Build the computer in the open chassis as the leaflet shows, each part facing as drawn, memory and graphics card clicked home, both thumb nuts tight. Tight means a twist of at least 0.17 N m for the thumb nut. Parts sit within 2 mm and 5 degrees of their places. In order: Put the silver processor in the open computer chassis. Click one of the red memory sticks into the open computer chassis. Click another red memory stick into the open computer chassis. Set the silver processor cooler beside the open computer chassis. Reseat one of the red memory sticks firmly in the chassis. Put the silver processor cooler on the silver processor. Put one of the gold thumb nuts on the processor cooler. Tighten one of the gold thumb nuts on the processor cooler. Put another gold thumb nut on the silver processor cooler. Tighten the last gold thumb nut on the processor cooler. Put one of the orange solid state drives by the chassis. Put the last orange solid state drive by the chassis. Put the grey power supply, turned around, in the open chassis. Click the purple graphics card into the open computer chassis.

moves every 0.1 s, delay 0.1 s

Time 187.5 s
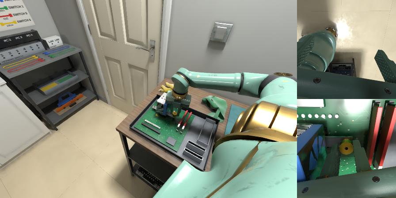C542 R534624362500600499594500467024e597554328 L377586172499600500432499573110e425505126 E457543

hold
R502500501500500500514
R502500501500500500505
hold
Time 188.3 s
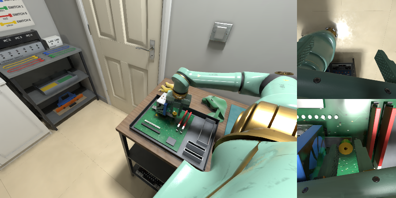C542 R535623362500600500594500467029e597553328 L377586172499600500432499573110e425505125 E457543

R501488499500500500503e502494500
R505486496
R509484494500500500503
R512484492
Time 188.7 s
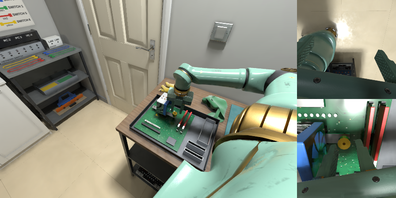C542 R536617361500600500594500467033e598550327 L377586172499600500432499573110e425505125 E457543

R512486492
R510491494
R507495497
R504497498
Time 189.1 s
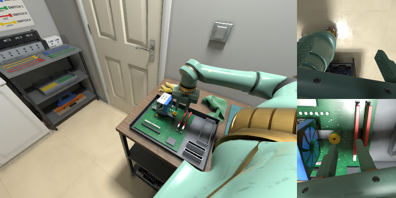C542 R540613359500600500594500467033e602553322 L377586172499600500432499573110e425505125 E457543

R501499499500500499500
hold
hold
R500500500500496500500
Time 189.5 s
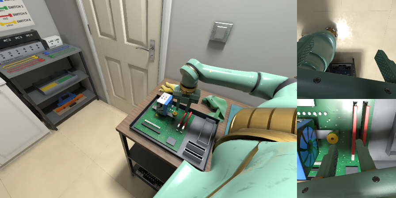C542 R541612358501600500594499467033e603553321 L377586172499600500432499573110e425505125 E457543

R499500500500491500500
R499500500500486500500
R499501500500483500500
R499501500500481500500
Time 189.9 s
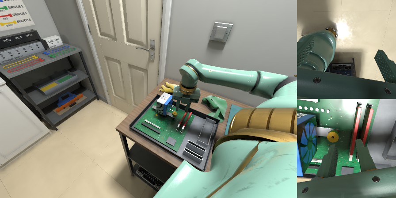C542 R540612359501600501598499481033e603552322 L377586172499600500432499573110e425505125 E457543

R500501500500480500500
R499501501500480500500
R499502501500480500500
R499502501500481500500
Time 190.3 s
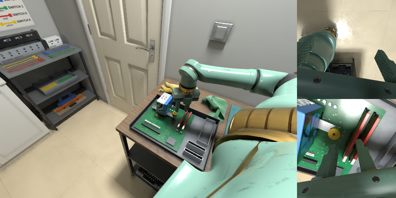C542 R540613359501600501599499510033e602550323 L377586172499600500432499573110e425505125 E457543

R499501501500481500500
R499501501500480500500
R499501500500480500500
R500501500500480500500
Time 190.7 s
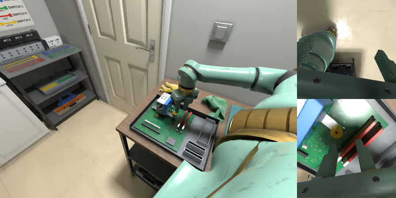C542 R539614359501600501592499538033e602548324 L377586172499600500432499573110e425505125 E457543

R499501500500481500500
R499501501500480500500
R499501501500480500500
R499501500500481500500
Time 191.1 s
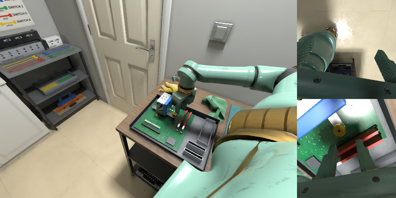C542 R538614359501600501578499563033e601547325 L377586172499600500432499573110e425505125 E457543

R499501500500481500500
R499501500500480500500
R499501501500480500500
R499501501500480500500
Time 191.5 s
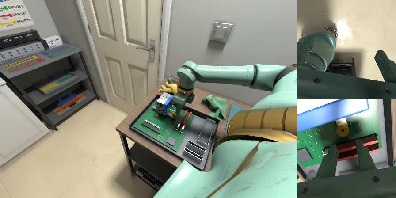C542 R538615359501600501557499582033e601546325 L377586172499600500432499573110e425505125 E457543

R499501501500480500500
R499501500500481500500
R500501500500481500500
R499501501500480500500
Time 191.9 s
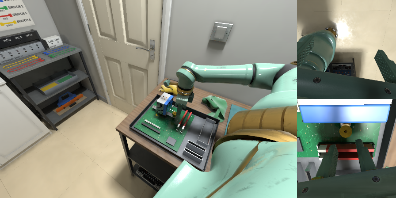C542 R537616360500600501531499595033e600544326 L377586172499600500432499573110e425505125 E457543

R499501501500480500500
R499502501499480500500
R499502500499481500500
R499501500500481500500
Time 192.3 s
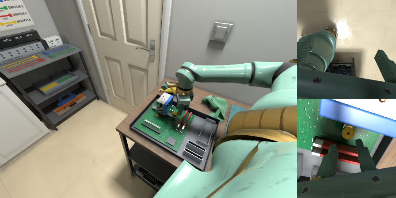C542 R536616360500600501502499600033e600543327 L377586172499600500432499573110e425505125 E457543

R499501500500482500500
R500500500500488500500
R500500500
hold
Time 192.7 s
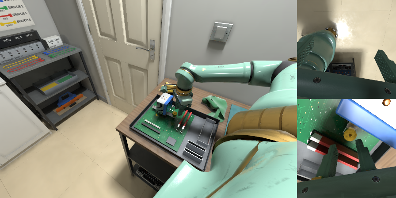C542 R536617360500600501481499598033e599542328 L377586172499600500432499573110e425505125 E457543

hold
R500500500500492501500
R499501500500484501500
R499502500500481500500
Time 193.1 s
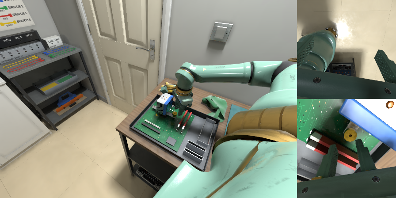C542 R536617360499600501474499597033e599542328 L377586172499600500432499573110e425505125 E457543

R498502500500480500500
R498501500500480500500
R499500501500480500500
R500501501500480500500
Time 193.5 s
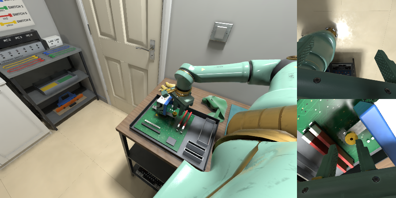C542 R535618359499600500447499585033e598541329 L377586172499600500432499573110e425505125 E457543

R500501500500480500500
R499501500500480500500
R499501501500481500500
R499501501500481500500
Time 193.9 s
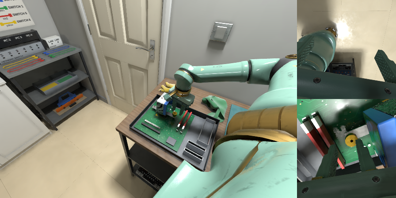C542 R535618359499600500425499566033e598541329 L377586172499600500432499573110e425505125 E457543

R499501501500480500500
R499501500500480500500
R499501500500481500500
R499501500500481500500
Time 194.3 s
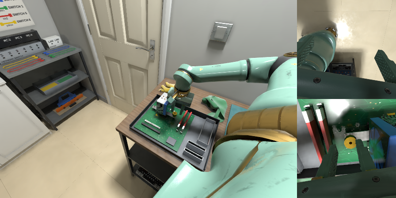C542 R535619360499600500409499542033e597540330 L377586172499600500432499573110e425505125 E457543

R500501500500480500500
R500501500500480500500
R499501501500480500500
R499501501500480500500
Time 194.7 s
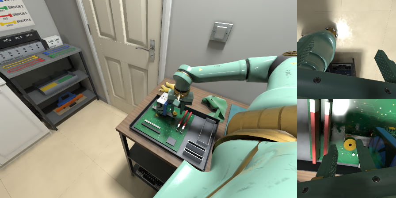C542 R535619360499600500401499515033e596539331 L377586172499600500432499573110e425505125 E457543

R499501501500480500500
R499501501500481500500
R499501501500481500500
R499501501500481500500
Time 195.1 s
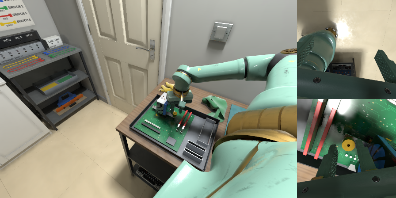C542 R534620360499600500401499486033e595538332 L377586172499600500432499573110e425505125 E457543

R499500501500480500500
R499500500500480500500
R499501500500481500500
R500501500500485500500
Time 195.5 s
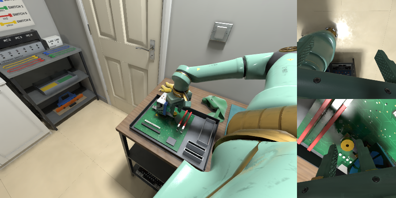C542 R534620360500600499409499458033e595537332 L377586172499600500432499573110e425505125 E457543

R501501500500489500500
R501500500500494500500
hold
hold
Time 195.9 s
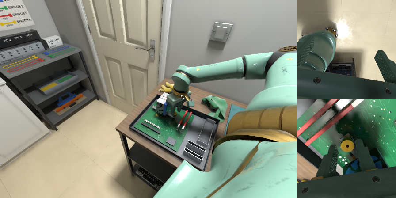C542 R535621360500600499416499446033e594537333 L377586172499600500432499573110e425505125 E457543

R498501500
R497503501
R498504501
R500504500
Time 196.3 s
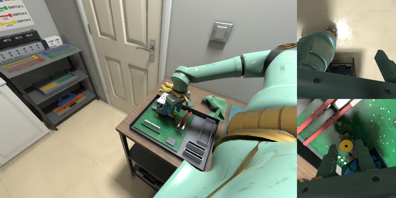C542 R534622361500600499416500446033e593536334 L377586172499600500432499573110e425505125 E457543

R501504500
R500504500
hold
hold
